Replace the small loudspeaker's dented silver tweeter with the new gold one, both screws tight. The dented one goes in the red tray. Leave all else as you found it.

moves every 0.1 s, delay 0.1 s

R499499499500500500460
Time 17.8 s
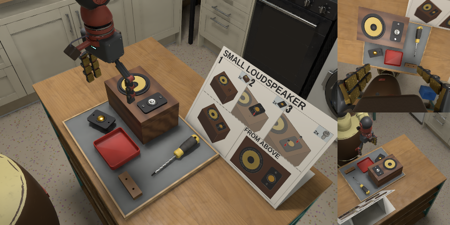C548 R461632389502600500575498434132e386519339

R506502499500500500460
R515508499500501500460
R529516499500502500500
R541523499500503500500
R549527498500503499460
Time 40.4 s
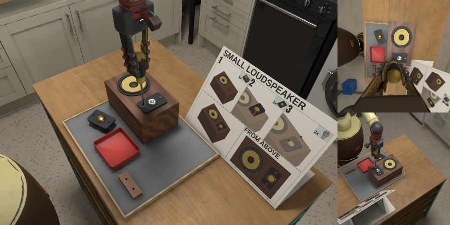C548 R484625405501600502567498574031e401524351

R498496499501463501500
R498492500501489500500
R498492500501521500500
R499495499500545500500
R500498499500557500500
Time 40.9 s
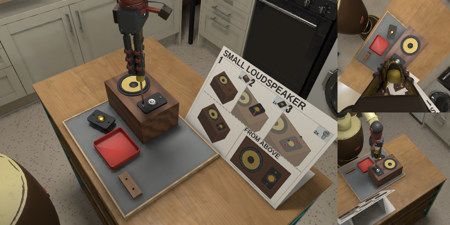C548 R484623407499600502532498595031e400524350

R501498500500559500500
R501498500500559500500
R500498499500560500500
R500498499500560500500
R500498499500559500500
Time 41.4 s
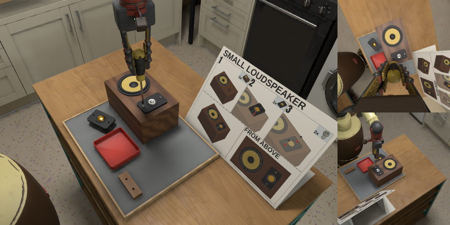C548 R482623405502600502598498519031e401524350

R501499498500559500500
R500499498500560500500
R500498498500560500500
R499498498500559500500
R499498498500559500500
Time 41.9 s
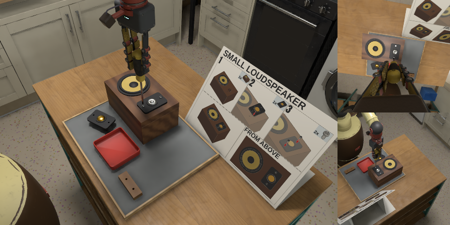C548 R479623407502600499564498423031e401524350

R499499497500560500500
R499498497500560500500
R499499497500559500500
R498499498500559500500
R498500498500560499500
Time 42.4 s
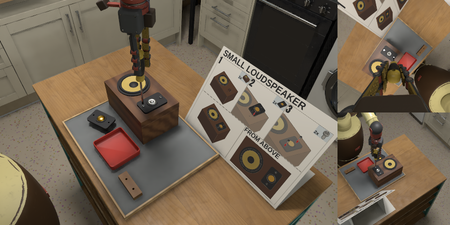C548 R480623410500600497464498407031e401524350

R498499499500560499500
R498499499501560500500
R498498499501559500500
R498499499500555500500
R498501499500536500500
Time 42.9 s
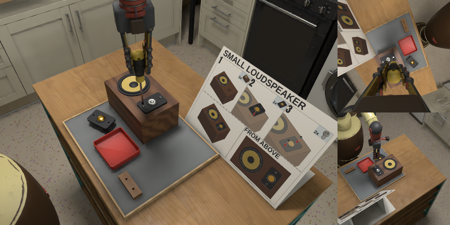C548 R482624411498600499401498488031e400524350

R499504500
R499503499
R499501500500500500500
hold
R499500499
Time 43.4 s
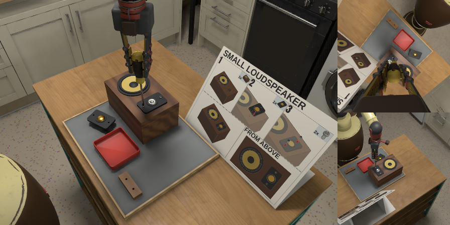C548 R483625411498600499402499519031e400524350

R499500499500496500500
R500500499500476500500
R501500499500454501500
R501500499500442501500
R501500499501440500500
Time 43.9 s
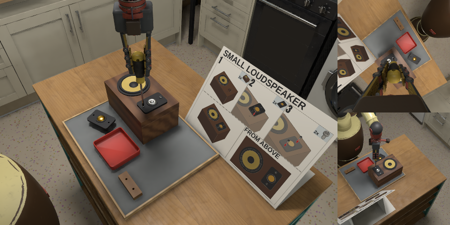C548 R482625411499600498401498488031e401524350

R500500500501440500500
R500500500501440500500
R500500501501439500500
R500500501501439500500
R499500501501439500500
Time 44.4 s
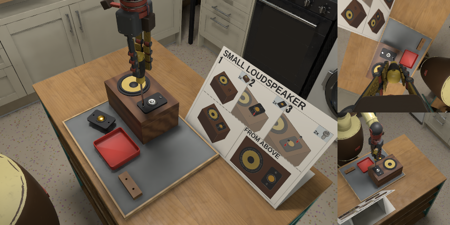C548 R480625410500600497463498407031e402524351

R499500501501439500500
R499500501501439500500
R499500500501440500500
R498500500501440500500
R498500500501439500500
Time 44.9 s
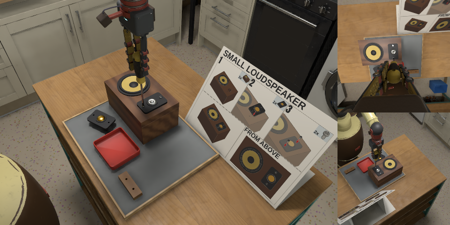C548 R479625407502600499564497423031e402525351

R498500500501439500500
R498500500501440500500
R498500500501440500500
R498501499500439500500
R498501499500439500500
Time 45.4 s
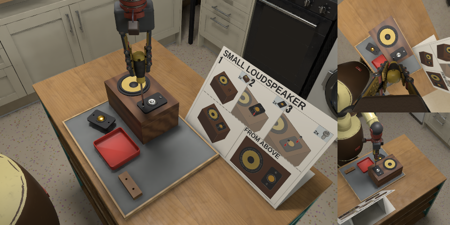C548 R482625405502600501598498519031e401524351

R498501499501439500500
R498501498501440500500
R498500498501444500500
R498497499500463500500
R499493500500488500500
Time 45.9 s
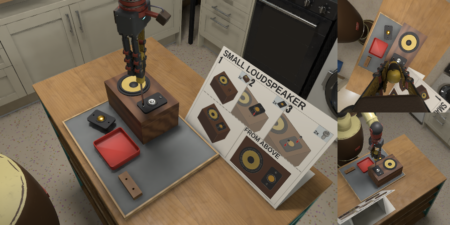C548 R484625406499600502533498595031e401524350

R499492500500520500500
R499494499501545500500
R499498499501557500500
R500499500500560500500
R500498500500560500500
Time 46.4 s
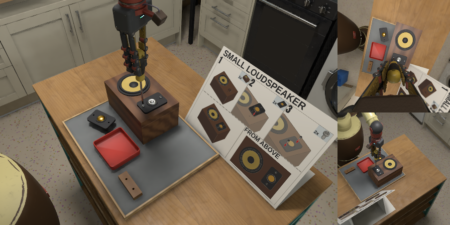C548 R483623406500600503567498574031e400524350

R500498500500559500500
R500498500500559500500
R501498499500559500500
R502498499500560500500
R501498498500560500500
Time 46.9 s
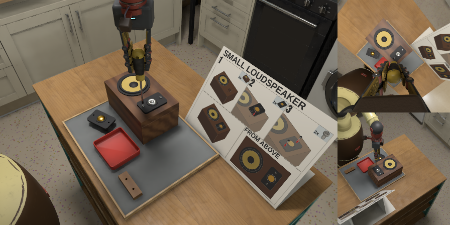C548 R480623406502600501597498477031e401524350

R501498498500560500500
R500497498500559500500
R500498497501559500500
R499498497501559500500
R499499496500560500500
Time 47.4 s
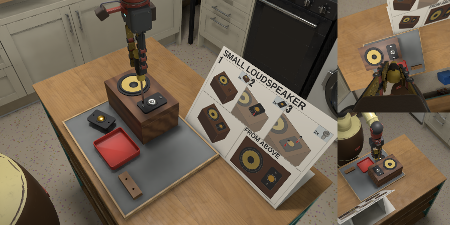C548 R479623409502600499516498401031e401524350

R499499497500560500500
R498500497500560500500
R498500497500559500500
R497499498500559500500
R497499498500560500500
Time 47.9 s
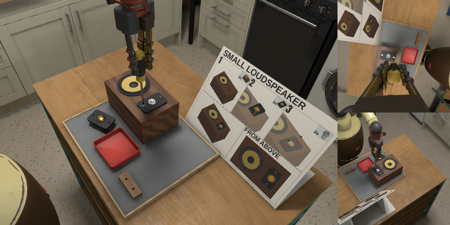C548 R481624410500600498428498430031e401524350

R497499499500560500500
R498500499500556500500
R498502500500536500500
R498504499
R499503499
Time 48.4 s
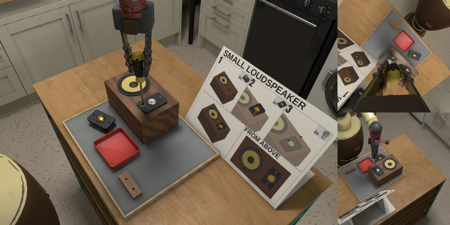C548 R483624410498600499402498518031e401524350

hold
hold
hold
R499501499500476500500
R500501500500452500500
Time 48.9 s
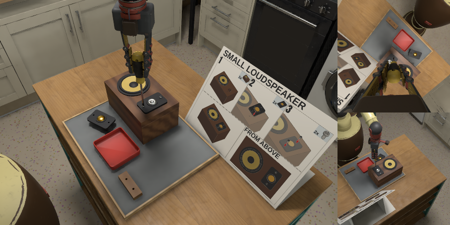C548 R483625410498600499402498519031e401524350

R501500500500441500500
R501500501500440500500
R501500501500439500500
R500500501501439500500
R500500501501439500500
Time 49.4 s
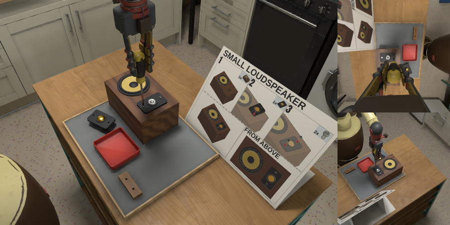C548 R481625411500600497428497431031e401524351

R499500501501439500500
R499500501501439500500
R499500501501439500500
R498500501501440501500
R498500500501440501500
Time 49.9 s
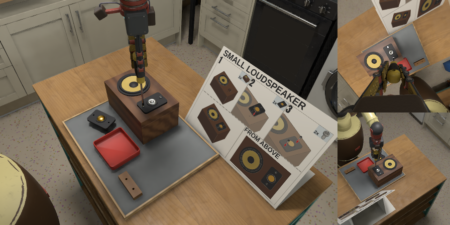C548 R479625408502600498526497404031e402524351

R498500500501439501500
R498500500501439501500
R498500500501439501500
R498500500501439501500
R498500500501439500500
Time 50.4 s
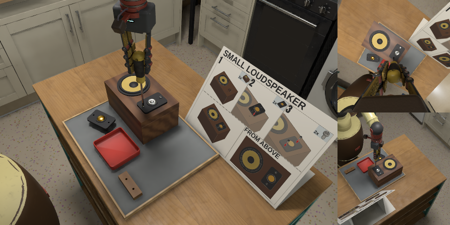C548 R481625406502600500597498476031e401524351

R497500499501439500500
R497501499501440500500
R498501499501440500500
R498501499500439500500
R499500499500443500500
